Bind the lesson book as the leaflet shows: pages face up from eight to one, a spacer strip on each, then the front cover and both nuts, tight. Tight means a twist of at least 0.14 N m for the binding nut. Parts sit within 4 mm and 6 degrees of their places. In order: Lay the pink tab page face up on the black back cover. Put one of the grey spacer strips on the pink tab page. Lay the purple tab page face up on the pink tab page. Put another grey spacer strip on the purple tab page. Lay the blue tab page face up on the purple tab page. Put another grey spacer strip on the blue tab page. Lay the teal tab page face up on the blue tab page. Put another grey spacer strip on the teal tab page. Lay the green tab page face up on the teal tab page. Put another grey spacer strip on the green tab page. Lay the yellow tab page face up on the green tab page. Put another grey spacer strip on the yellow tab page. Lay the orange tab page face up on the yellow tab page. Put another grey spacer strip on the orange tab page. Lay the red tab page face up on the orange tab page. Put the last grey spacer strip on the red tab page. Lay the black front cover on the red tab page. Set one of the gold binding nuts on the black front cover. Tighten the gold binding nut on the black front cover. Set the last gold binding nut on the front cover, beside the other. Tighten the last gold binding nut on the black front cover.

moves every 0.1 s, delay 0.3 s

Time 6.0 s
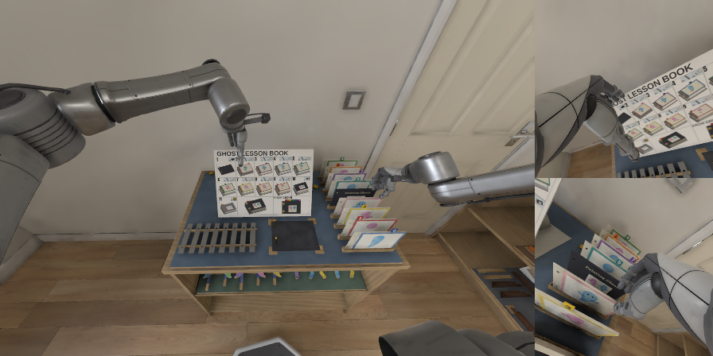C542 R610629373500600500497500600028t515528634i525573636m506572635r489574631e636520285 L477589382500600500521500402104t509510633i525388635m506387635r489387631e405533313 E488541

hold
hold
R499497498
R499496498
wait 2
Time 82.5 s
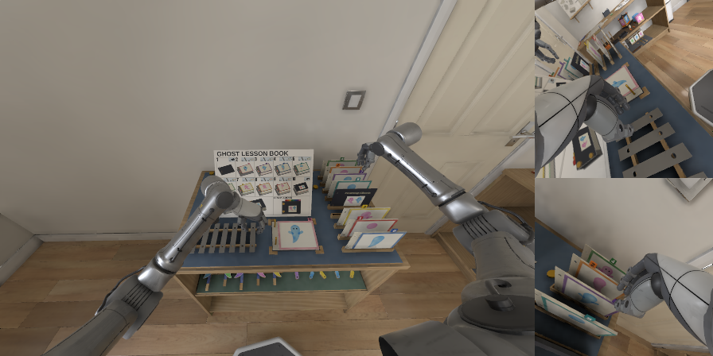C542 R608626411500600500497500600018t516533634i525568636m507568635r489569631e627592301 L485653345500600499400500497029t515472634i525427635m507426635r489457571e418630278 E488541

L500502499
L500506500
L500511500
L499512500
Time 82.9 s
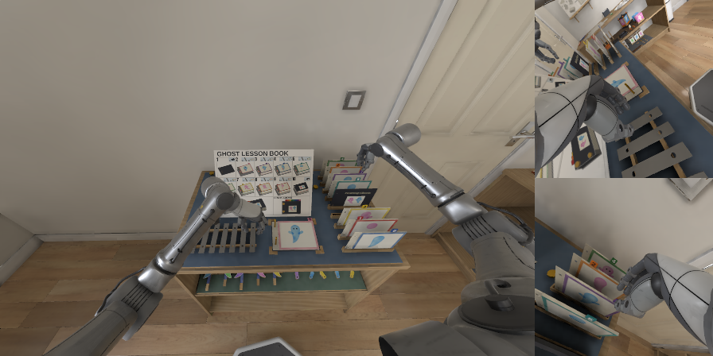C542 R608626411500600500497500600018t516533634i525568636m507568635r489569631e627593301 L485654345500600499400500497029t515472634i525427635m507426635r489457571e418630278 E488541

L500512499
L499511499e498500499
L500508499
L499505500
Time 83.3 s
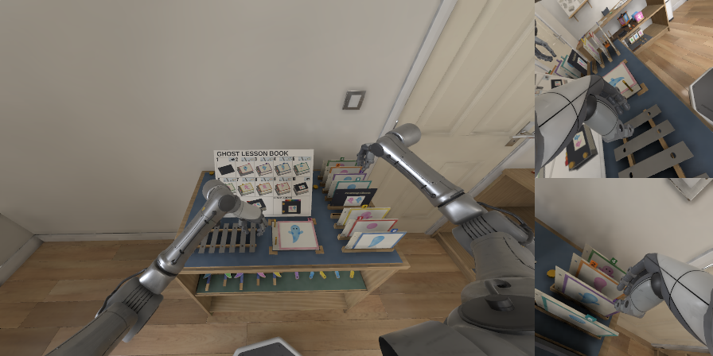C542 R608626411500600500497500600018t516533634i525568636m507568635r489569631e627593301 L485658346500600499400500497029t515472634i525427635m507426635r489457571e418631277 E488541

L500503499
hold
hold
hold
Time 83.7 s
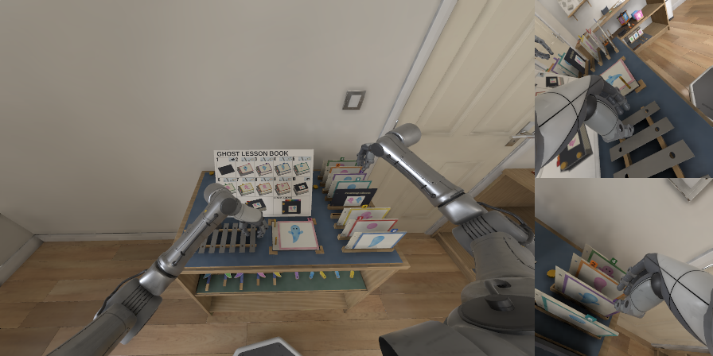C542 R608626411500600500497500600018t516533634i525568636m507568635r489569631e627593301 L485661346500600499400500497029t515472634i525427635m507426635r489457571e418631276 E488541

L499500499
L499501499
L499503499
L499503499501500499500
L500503499
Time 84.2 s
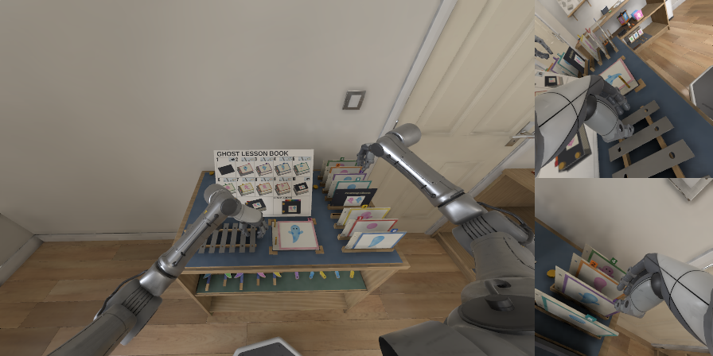C542 R608626411500600500497500600018t516533634i525568636m507568635r489569631e627593301 L485662346500600499400500497029t515472634i525427635m507426635r489457571e418631276 E488541

L500503499
hold
L499500499
hold
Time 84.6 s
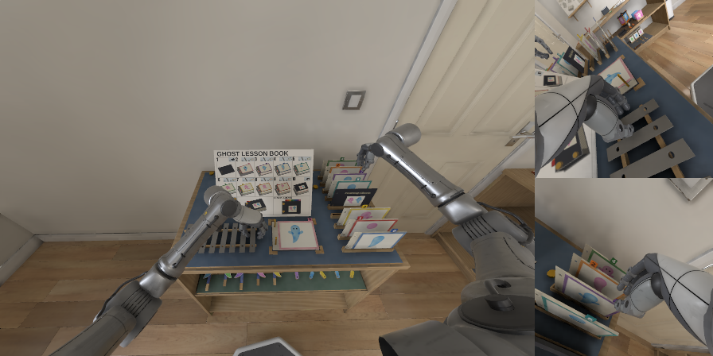C542 R608626411500600500497500600018t516533634i525568636m507568635r489569631e627593301 L485664346501600500400501497029t515472634i525427635m507426635r489457571e418632275 E488541

hold
L499500497
L499501497
L499501497500500501500
hold
L499499499500500500500
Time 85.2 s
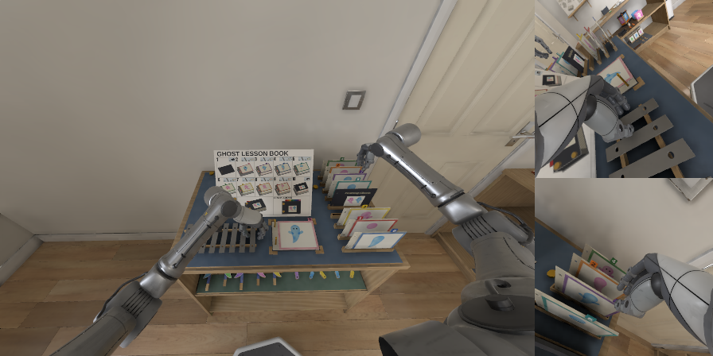C542 R608626411500600500497500600018t516533634i525568636m507568635r489569631e627593301 L485664346501600500400501497029t515472634i525427635m507426635r489457571e418632275 E488541

hold
Lt500498500m500502500
Lt501495500i500504500m500505500
Lt501495500m500505500
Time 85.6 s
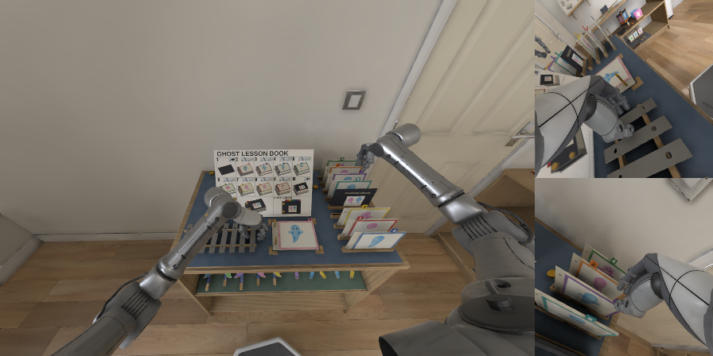C542 R608626411500600500497500600018t516533634i525568636m507568635r489569631e627593301 L485665345500600500400500497029t515472634i525427635m507426635r489457571e417632275 E488541

Lt501495500i500504500m500505500
Lt501496500i500504500m500505500
Lt500501500i500504500m500501500
Lt500498499i500499500m500501499
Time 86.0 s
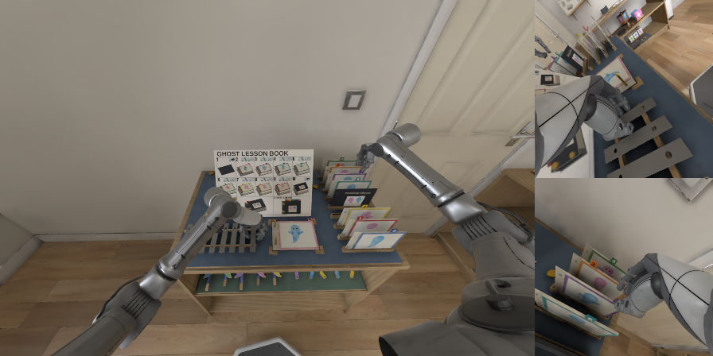C542 R608626411500600500497500600018t516533634i525568636m507568635r489569631e627593301 L485665345500600500400500497023t515469634i526429635m507430635r489457571e417632275 E488541

Lt501492498i500501500m500503499r500500499
Lt501487497i499503499m500505498r500500497
Lt501486496i499506498m500507497
Lt501488496r500500497
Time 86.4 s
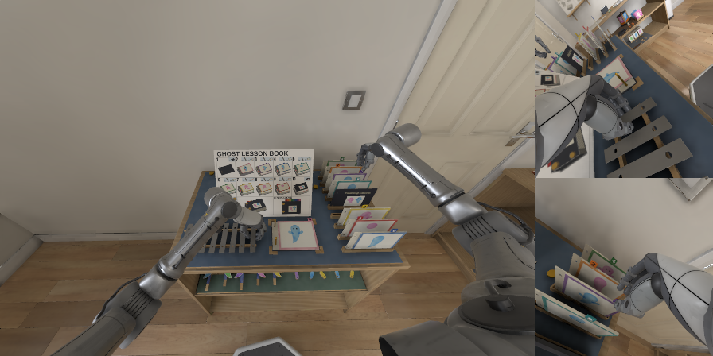C542 R608626411500600500497500600018t516533634i525568636m507568635r489569631e627593301 L485665345500600500400500497019t515468635i526432635m507432636r489457571e417632275 E488541

Lt501488496i499506498m499508497r500500497
L499496499t501488496r500500497
L499492499t501487497r500500497
L499488499t501487497m500507498r500499497
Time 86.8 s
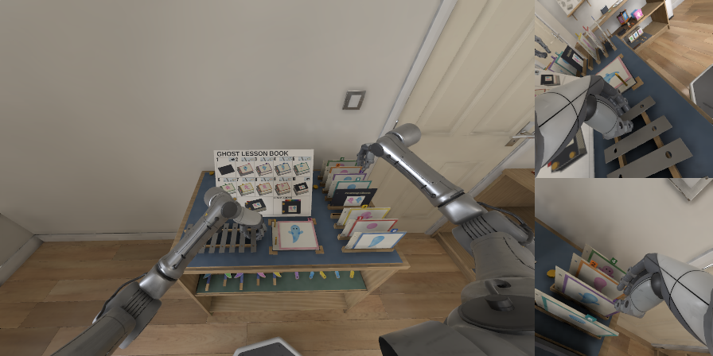C542 R608626411500600500497500600018t516533634i525568636m507568635r489569631e627593301 L485665345500600500400500497016t516465634i525432635m507433635r489456569e417632275 E488541

L500484499t501487497r500499497
L503480499t501487496r500499497
L506478499t501487496r500499498
L510478499t501487496r500499498
